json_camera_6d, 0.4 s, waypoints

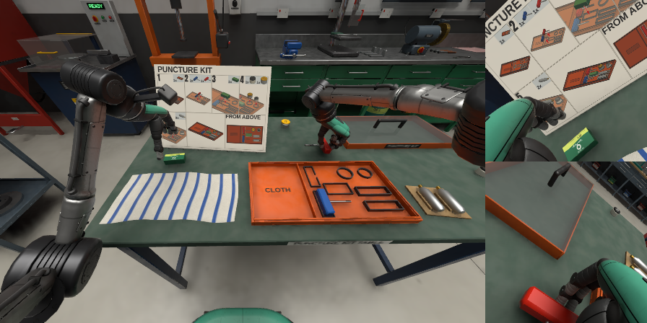R 315 -59 604, 0 72 69, 100 1 -2, 18, tips 15 28 124, 23 61 126, 6 61 125, -10 40 61, -21 40 55. L -218 -56 468, 0 72 69, 0 69 -72, 96, tips 15 12 123, 21 -106 124, 4 -106 125, -13 -107 122, -28 -104 102. Base. Head 0 34. Camera 1265, 0 -72 -69
{"right": {"position": [0.315, -0.059, 0.604], "rotation": [0.019, -0.691, 0.722, 1.000, 0.011, -0.016], "gripper": 0.018, "thumb": [0.015, 0.028, 0.124], "index": [0.023, 0.061, 0.126], "middle": [0.006, 0.061, 0.125], "ring": [-0.010, 0.040, 0.061], "little": [-0.021, 0.040, 0.055]}, "left": {"position": [-0.218, -0.056, 0.468], "rotation": [1.000, 0.001, -0.001, -0.001, 0.691, -0.723], "gripper": 0.096, "thumb": [0.015, 0.012, 0.123], "index": [0.021, -0.106, 0.124], "middle": [0.004, -0.106, 0.125], "ring": [-0.013, -0.107, 0.122], "little": [-0.028, -0.104, 0.102]}, "base": [0.000, 0.000, 0.000], "head": [0.001, 0.600]}

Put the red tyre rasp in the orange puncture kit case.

{"right": {"position": [0.316, -0.088, 0.577], "rotation": [0.020, -0.691, 0.722, 1.000, 0.012, -0.017], "gripper": 0.003, "thumb": [0.018, 0.057, 0.113], "index": [0.021, 0.046, 0.120], "middle": [0.005, 0.048, 0.119], "ring": [-0.010, 0.041, 0.058], "little": [-0.021, 0.040, 0.052]}, "left": {"position": [-0.218, -0.056, 0.467], "rotation": [1.000, 0.001, -0.001, -0.001, 0.692, -0.722], "gripper": 0.096, "thumb": [0.015, 0.012, 0.123], "index": [0.021, -0.106, 0.124], "middle": [0.004, -0.106, 0.125], "ring": [-0.013, -0.107, 0.122], "little": [-0.028, -0.104, 0.102]}, "base": [0.000, 0.000, 0.000], "head": [0.001, 0.598]}
